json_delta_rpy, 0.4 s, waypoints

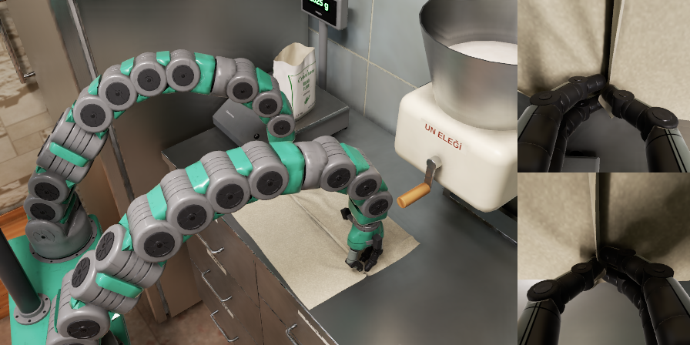R 725 -255 919, 1 0 -100, 98 21 1, 0, tips 0 -8 146, 12 4 147, -12 4 147. L 667 81 919, 1 0 -100, -98 -21 -1, 0, tips 0 6 146, 12 -6 147, -12 -4 147. Camera 243 -952 1966, 24 71 -66, 92 -38 -6

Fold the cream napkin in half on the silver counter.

{"right": {"position": {"x": -8.0, "y": -1.8, "z": 37.8}, "rotation": {"roll": -0.1, "pitch": 0.4, "yaw": 0.0}, "thumb": {"thumb_x": 0.0, "thumb_y": 11.1, "thumb_z": -4.8}, "index": {"index_x": 0.0, "index_y": -8.8, "index_z": -3.7}, "middle": {"middle_x": 0.0, "middle_y": -8.1, "middle_z": -3.7}}, "left": {"position": {"x": -10.2, "y": -2.0, "z": 38.4}, "rotation": {"roll": 0.0, "pitch": 0.5, "yaw": 0.5}, "thumb": {"thumb_x": 0.0, "thumb_y": -9.9, "thumb_z": -4.6}, "index": {"index_x": 0.0, "index_y": 7.7, "index_z": -3.4}, "middle": {"middle_x": 0.0, "middle_y": 9.5, "middle_z": -3.9}}}
